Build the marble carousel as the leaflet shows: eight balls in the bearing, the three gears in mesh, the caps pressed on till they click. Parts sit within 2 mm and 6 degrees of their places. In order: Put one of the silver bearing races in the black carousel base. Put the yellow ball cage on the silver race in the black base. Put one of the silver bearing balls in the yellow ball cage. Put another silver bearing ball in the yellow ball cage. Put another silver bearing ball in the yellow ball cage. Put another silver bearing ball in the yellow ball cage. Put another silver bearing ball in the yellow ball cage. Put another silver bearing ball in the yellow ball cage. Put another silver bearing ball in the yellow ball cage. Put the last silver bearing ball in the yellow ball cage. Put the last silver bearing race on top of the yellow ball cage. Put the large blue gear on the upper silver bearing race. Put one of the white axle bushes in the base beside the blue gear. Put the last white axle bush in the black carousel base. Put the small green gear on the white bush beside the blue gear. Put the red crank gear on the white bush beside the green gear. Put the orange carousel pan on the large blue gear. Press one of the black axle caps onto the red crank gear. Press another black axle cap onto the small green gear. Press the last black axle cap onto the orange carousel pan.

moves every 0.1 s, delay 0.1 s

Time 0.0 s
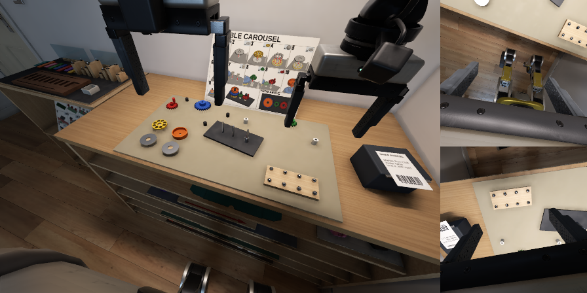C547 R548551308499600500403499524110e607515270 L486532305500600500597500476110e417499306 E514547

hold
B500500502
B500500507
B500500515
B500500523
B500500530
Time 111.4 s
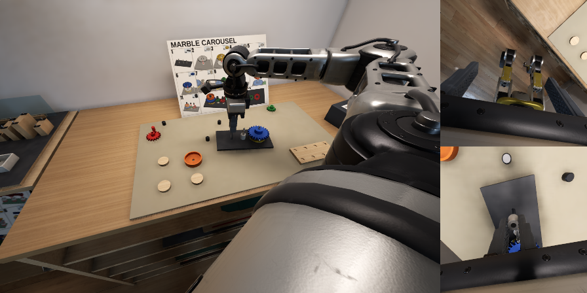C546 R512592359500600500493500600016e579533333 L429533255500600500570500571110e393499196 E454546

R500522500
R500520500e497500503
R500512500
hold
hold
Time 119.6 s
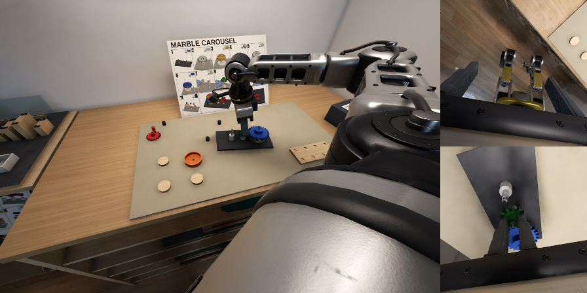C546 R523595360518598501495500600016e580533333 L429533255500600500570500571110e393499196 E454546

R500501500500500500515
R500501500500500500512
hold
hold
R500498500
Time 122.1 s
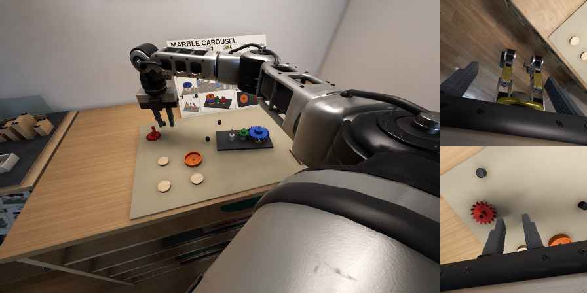C546 R451592365500600500600500499028e522538344 L429533255500600500570500571110e393499196 E454546

R466504502501523500500
R474503503501517501500
R486501502501509501500
hold
R500500500
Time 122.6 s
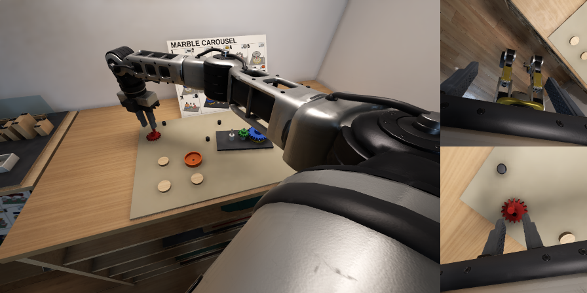C546 R437594366500600500595500468028e503538337 L429533255500600500570500571110e393499196 E454546

R500500500500500500500
hold
R500500500
R500500500500499500500
R500502500500494500500
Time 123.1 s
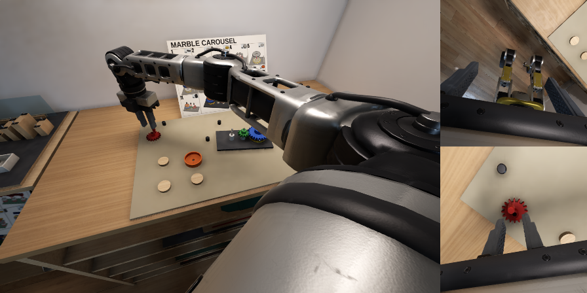C546 R437594366500600500595500468028e503538337 L429533255500600500570500571110e393499196 E454546

R500505499500489500500
R501514499500488500500
R501521499500490500500
R500520500500494500500
R500515500
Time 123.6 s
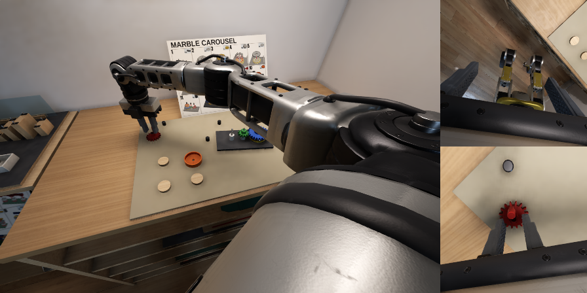C546 R438600365500600500599500485028e503540336 L429533255500600500570500571110e393499196 E454546

R500509500
R500503500500500500472
R500500500
hold
hold
R500498500
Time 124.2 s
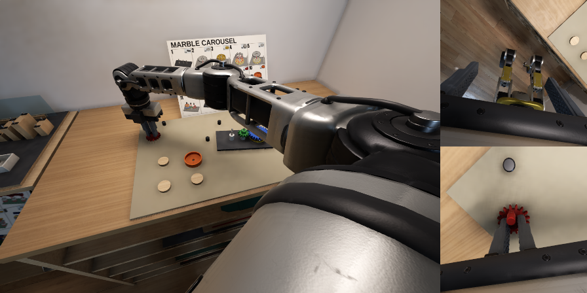C546 R437604365500600500599500486014e503542336 L429533255500600500570500571110e393499196 E454546

R500488500
R501477500
R508472499500497500500
R517472498500491500500
R527481498499482500500
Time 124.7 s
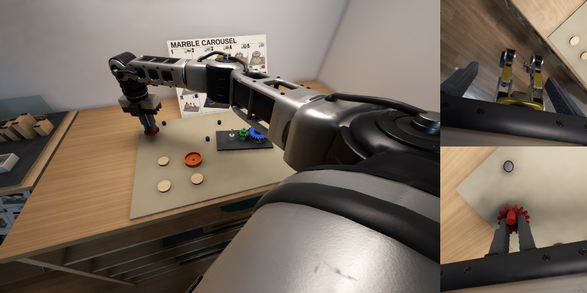C546 R439595365500600501599500488014e506539338 L429533255500600500570500571110e393499196 E454546

R534490498499475500500
R539495497499471499500
R541496497499470499500
R542496497499471500500
R543495497499471500500
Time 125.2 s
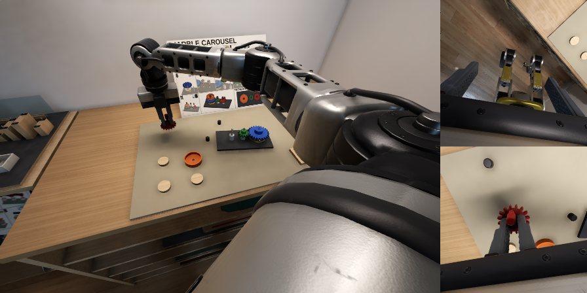C546 R458588364500600500594500534014e527536345 L429533255500600500570500571110e393499196 E454546

R543495497500471499500
R542495497500471499500
R538496497499470500500
R535497497499470500500
R537498497499472499500
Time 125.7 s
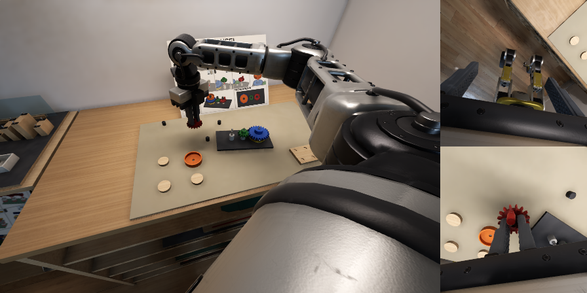C546 R481586362499600500561500579014e551535344 L429533255500600500570500571110e393499196 E454546

R541498497500473499500
R545498497500472500500
R546498497499472500500
R538499497499476500500
R527500498500481499500
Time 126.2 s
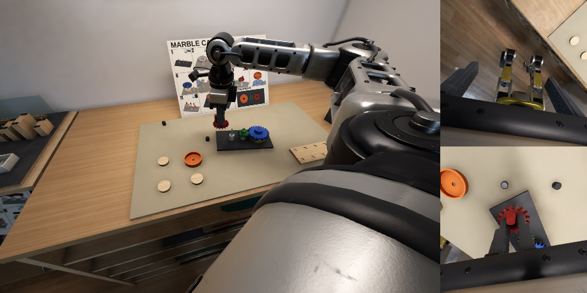C546 R504585360500600500511500599014e573533337 L429533255500600500570500571110e393499196 E454546

R514500499500489499500
hold
hold
hold
R500508500
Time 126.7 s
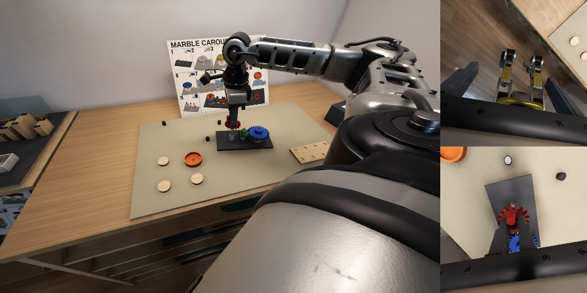C546 R512585359500600500493500600014e579533333 L429533255500600500570500571110e393499196 E454546

R500515500
R500516500
R500513500
R500507500
hold
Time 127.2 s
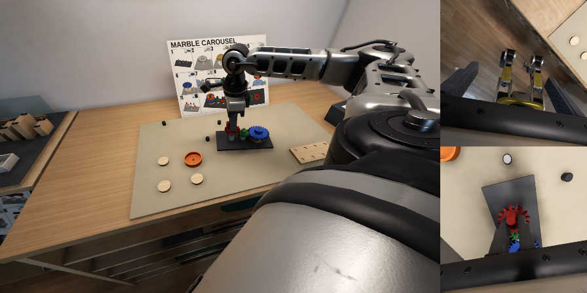C546 R512591359500600500493500600014e579533333 L429533255500600500570500571110e393499196 E454546

hold
R500504500
R500509500
R500511500
R500509500
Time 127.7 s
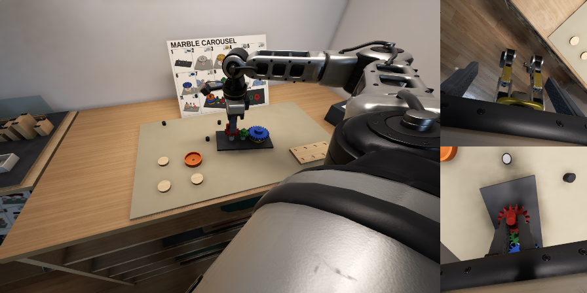C546 R512594359500600500493500600014e579534333 L429533255500600500570500571110e393499196 E454546

R500505500
hold
hold
R500501500500500500515
R500501500500500500511
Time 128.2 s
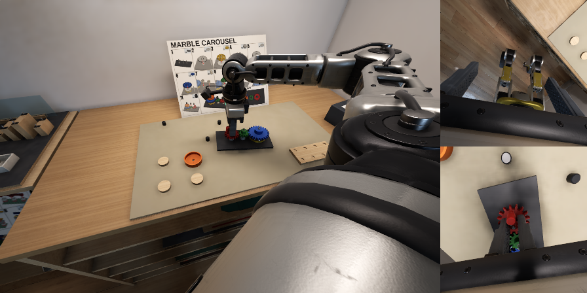C546 R512596359500600500493500600014e579534333 L429533255500600500570500571110e393499196 E454546

hold
hold
R500494500
R500485500
R497478498
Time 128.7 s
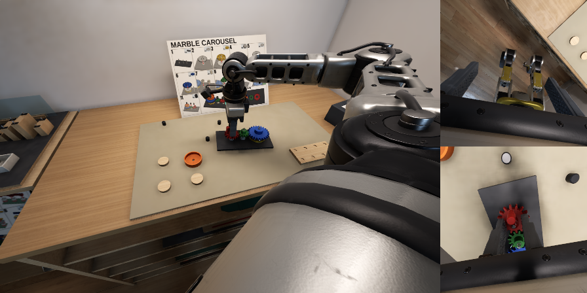C546 R512593359500600500493500600025e579534333 L429533255500600500570500571110e393499196 E454546

R492477494
R483483488
R472495480e481499512
R464504474500500500513e474500514
R460508471
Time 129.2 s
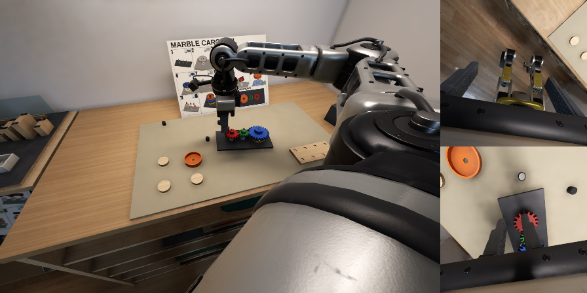C546 R502587352500600500493500600026e574533336 L429533255500600500570500571110e393499196 E454546

R460511470500500500522
R461513471
R466512475500500500509
R474509481
R485506489
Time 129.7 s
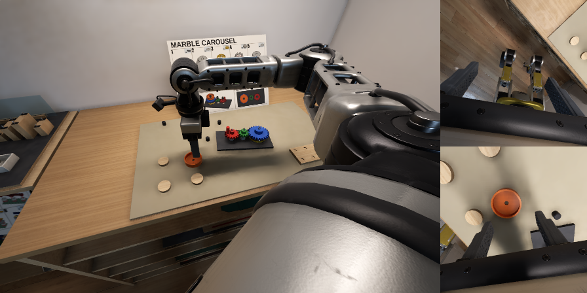C546 R480593337501600501493499600069e552537344 L429533255500600500570500571110e393499196 E454546

R494502496
hold
hold
R500500500
R500503500
R501509500
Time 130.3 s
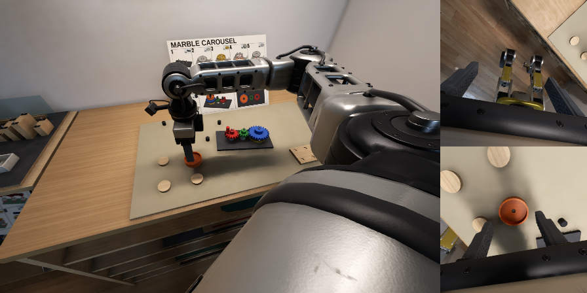C546 R479594335500600500493500600069e550538344 L429533255500600500570500571110e393499196 E454546

R501517501
R501523501
R501522500
R500516499
R500509500500500501500
